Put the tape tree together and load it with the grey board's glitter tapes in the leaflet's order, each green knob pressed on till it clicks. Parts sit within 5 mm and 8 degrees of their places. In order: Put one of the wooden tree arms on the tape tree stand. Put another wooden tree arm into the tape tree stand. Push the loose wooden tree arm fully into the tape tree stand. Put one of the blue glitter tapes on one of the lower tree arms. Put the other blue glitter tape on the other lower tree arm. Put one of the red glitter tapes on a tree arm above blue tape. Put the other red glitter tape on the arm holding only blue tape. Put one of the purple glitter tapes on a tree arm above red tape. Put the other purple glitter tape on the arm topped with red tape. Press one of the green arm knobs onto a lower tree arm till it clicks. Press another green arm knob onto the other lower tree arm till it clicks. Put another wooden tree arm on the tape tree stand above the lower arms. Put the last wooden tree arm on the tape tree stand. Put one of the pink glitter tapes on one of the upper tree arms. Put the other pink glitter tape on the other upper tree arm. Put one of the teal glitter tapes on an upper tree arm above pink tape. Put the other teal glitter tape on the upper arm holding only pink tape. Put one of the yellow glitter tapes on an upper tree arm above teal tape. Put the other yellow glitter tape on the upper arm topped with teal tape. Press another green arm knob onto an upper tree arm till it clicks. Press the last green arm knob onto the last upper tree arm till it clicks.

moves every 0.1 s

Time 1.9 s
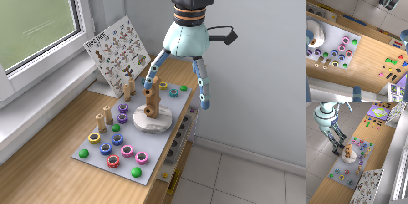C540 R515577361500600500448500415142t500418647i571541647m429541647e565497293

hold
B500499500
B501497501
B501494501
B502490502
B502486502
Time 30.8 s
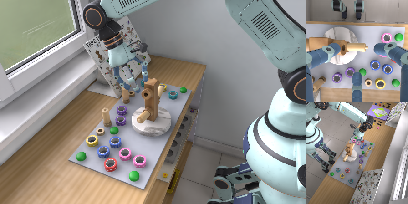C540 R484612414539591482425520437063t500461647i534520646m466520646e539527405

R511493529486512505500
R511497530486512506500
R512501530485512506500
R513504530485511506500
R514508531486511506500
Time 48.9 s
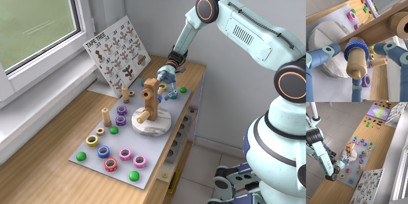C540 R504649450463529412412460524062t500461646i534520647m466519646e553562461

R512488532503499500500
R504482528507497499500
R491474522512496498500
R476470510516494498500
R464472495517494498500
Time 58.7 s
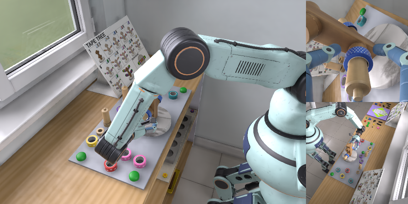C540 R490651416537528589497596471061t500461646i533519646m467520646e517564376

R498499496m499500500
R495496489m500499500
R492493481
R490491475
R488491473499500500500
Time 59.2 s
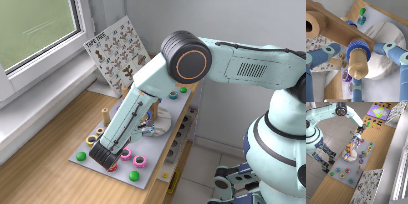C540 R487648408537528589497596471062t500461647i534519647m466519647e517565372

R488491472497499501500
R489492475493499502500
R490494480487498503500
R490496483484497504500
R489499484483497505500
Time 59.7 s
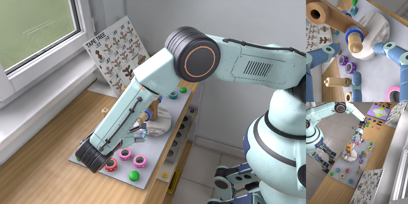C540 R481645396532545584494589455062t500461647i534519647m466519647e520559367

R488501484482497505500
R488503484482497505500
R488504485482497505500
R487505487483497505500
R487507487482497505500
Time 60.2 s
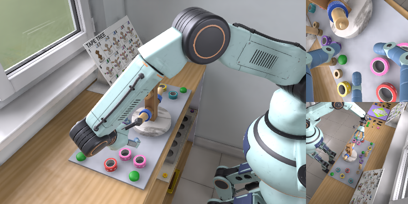C540 R474648387522572566491569428062t500461647i534519647m466519647e523550370

R487507487482497505500
R487508488482497505500
R487509489482497505500
R487509489483497504500
R487509489482497505500
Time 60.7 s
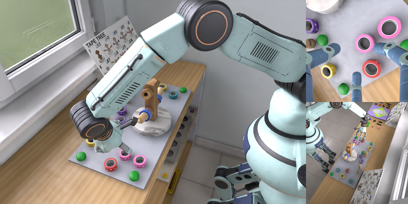C540 R467653379513590541491542410062t500461647i534519647m466519647e525545375

R488509490482497505500
R489509491482497505500
R489508492482498505500
R491507493483498504500
R494505496486498504500
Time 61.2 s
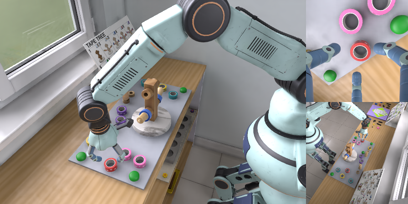C540 R461658374504599511493511401062t500461647i534519647m466519647e525543381

R497503498490498503500
R499501499493498502500
hold
hold
hold
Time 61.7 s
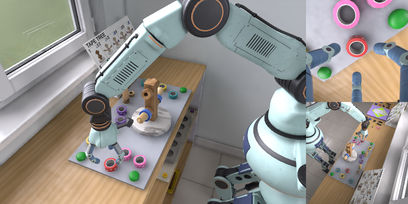C540 R460658373500600500495500400062t500461647i534519647m466519647e526542384

R500507501
R500514501
R500520500
R500522500
R500520500
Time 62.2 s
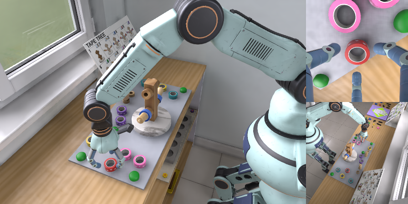C540 R459666373500600500495500400062t500461647i534519647m466519647e523547384

R500516500
R500509500
hold
hold
Rt500506500i494497500m505497500
Rt500512500i489494500m511494500
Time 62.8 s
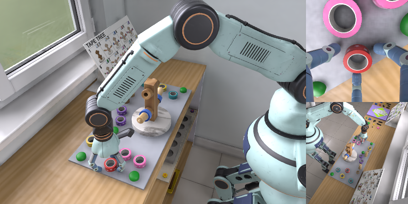C540 R459670373500600500495500400060t500462647i533519647m467519647e522549384

Rt500513500i489494500
Rt500504499i495497499m505498499
Rt500515494i481489491m518490492
Rt500525487i468482480m531482481
R500499500t500530485i464480476m535480477
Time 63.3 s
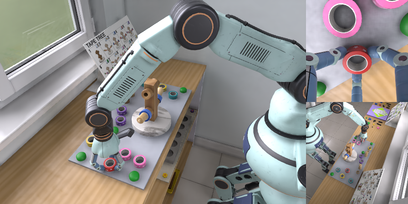C540 R459670373500600500495500400039t500473646i524513646m476514646e522549384

R500493500t500530484i464480475m536479475
R500487500501501500500i464479475m536479475
R501484500506501498500
R502483500512502496500m536479476
R503482502516503496500
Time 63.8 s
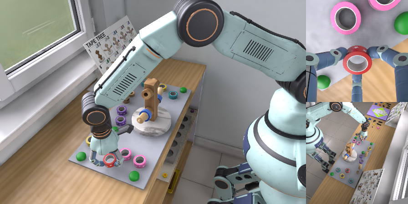C540 R460664373503600509494509401038t500474645i523513646m476514645e523547381

R505481505518503495500
R508482508518503495500
R510483510519503495500t500528485i464480476m535479476
R512485510519503495500
R513486512519504495500
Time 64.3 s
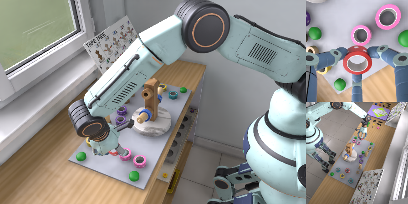C540 R465654378512591540490542410038t500474645i523513646m476514645e524547374

R514488513519504494500
R514490514519503494500
R514492513518503495500
R515493514519503495500
R514494514519503494500
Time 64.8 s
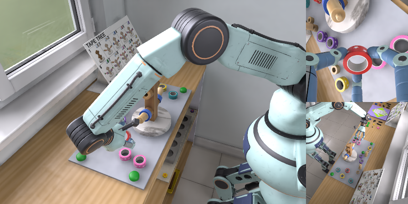C540 R473648387523571567490570429038t500474645i523514646m476514645e522552369

R514495513519503494500
R513496513519503495500
R513497513519503495500
R511498511517503495500
R509499508516503495500
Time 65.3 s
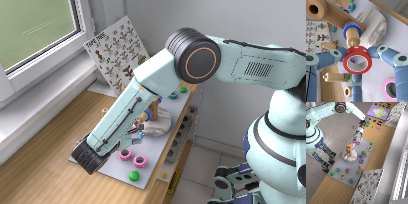C540 R480645394533542584494590457038t500474645i523514646m476514645e519562366

R506500506513503496500
R503501503509502497500
R501500501505501499500
hold
hold
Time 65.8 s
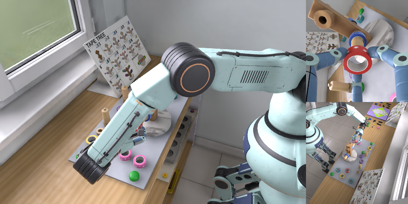C540 R482644396537528588497596471038t500474645i523514646m476514645e517569365

hold
R503503507
R506505513501499500500
R507505514
R506504512
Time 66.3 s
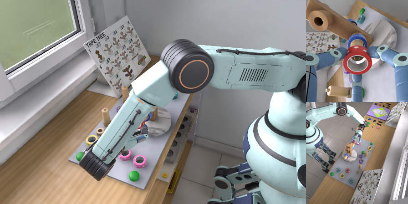C540 R484646401537528589497596471038t500474645i523514646m476514645e517568367

R506504514
R506505517
R507505518
R507505517
R506504514
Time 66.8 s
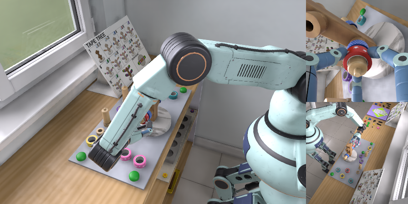C540 R488649410537528589497596471038t500474645i523514646m476514645e517566372

R504503509
R502502504
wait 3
Rt500515494i480489491m520488491
Rt500499500i499500500m501500500
Rt500498500i502501500m498501500
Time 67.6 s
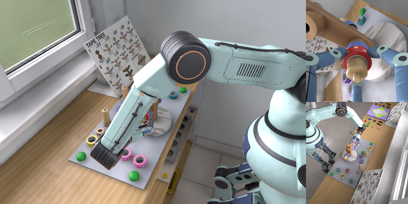C540 R488650411537528589497596471039t500473646i524514646m475514646e517565373

Rt500496500i503502500m497502500
Rt500491500i508505500m492505500
Rt500489500i510506500m491506500
Rt500492501i507504501m494504501
hold
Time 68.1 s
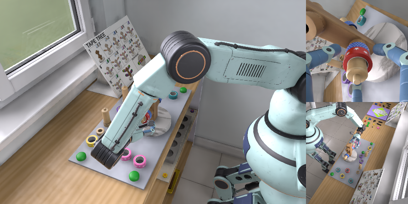C540 R488650411537528589497596471061t500462646i533519646m467520646e517565373

R498498496
R495495488
R491493479
R488491473
R485484474497502503500
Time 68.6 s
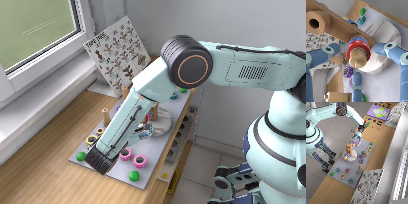C540 R485647403537528589497596471063t500461647i534520647m466520647e517567369

R481473481493506507500
R479464495490509511500
R479458512488510513500
R483460527488509513500
R488466539488509512500
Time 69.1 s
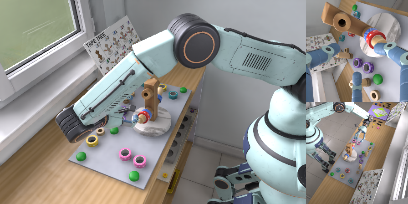C540 R475629403541550576474586457063t500461647i534520647m466520647e521553375

R495476547488510512500
R501486553489510513500
R506496554489509513500
R510505554489509513500
R514513552489509513500
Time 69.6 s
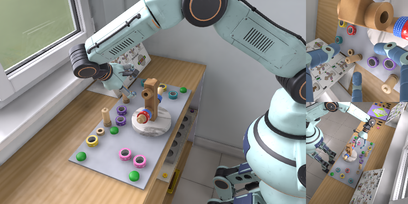C540 R476624430538574555447567447063t500461647i534520647m466520647e528538395

R517519551488509513500
R519523549488509513500
R520527546488510513500
R521529542488509512500
R521530541489509513500
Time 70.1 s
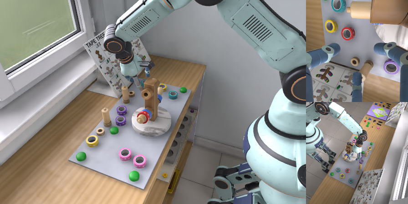C540 R485638455527591531425540447063t500461647i534520647m466520647e537533414

R522532538489510513500
R522533535488510513500
R520530529489509513500
R517526524490508512500
R513520518491507510500
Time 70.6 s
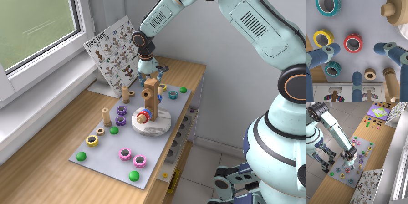C540 R496654472508599508411511456063t500461647i534520647m466520647e543535430

R509513511493505508500
R504506505496503505500
R501502501498502502500
hold
hold
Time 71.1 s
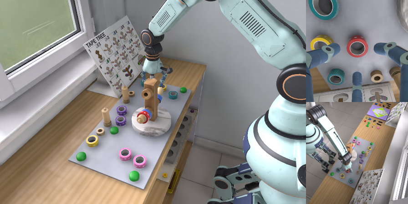C540 R498658475500600500408500461063t500461647i534520647m466520647e545536435

R500507500
R499515500
R498521500
R499522500
R500520500
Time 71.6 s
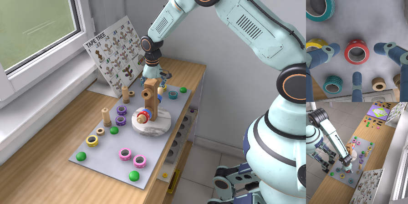C540 R497666475501600500408500461063t500461647i534520647m466520647e543541437

R500517500
R500510500
hold
hold
Rt500506500i494497500m505497500
Rt500512500i489494500m510494500
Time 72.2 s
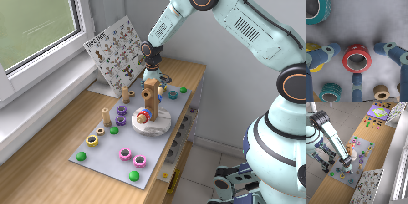C540 R497671475500600500408500461061t500462647i533519647m467520647e541544438

Rt500512500i489494500m510494500
Rt500503499i495497498m505497498
Rt500514495i482489492m518489492
Rt500524489i470483483m530483483
R500499500t500532483i463479474m537479475
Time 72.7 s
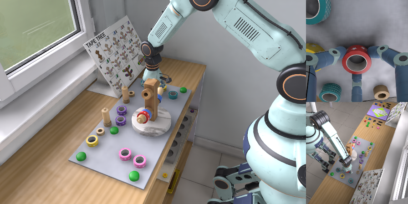C540 R497671475500600500408500461039t500473646i524513646m476514645e541544438

R500493500t500532483i463479474m537479474
R500487500499500500500
R501484501494501502500i463478473m537478474
R502484501487503503500
R502484501483504504500
